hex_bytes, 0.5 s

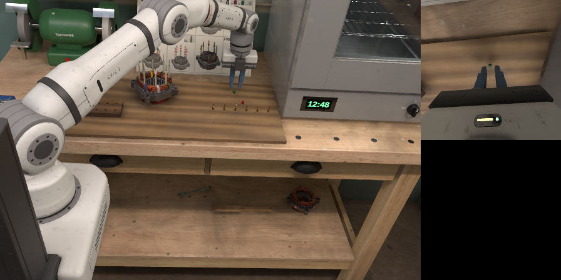R 139 717 1189, 0 100 0, 100 0 3, 18. Base. Camera 767, 5 63 78, 100 -7 0

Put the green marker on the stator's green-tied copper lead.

7F97E18CC800800800D69800800800
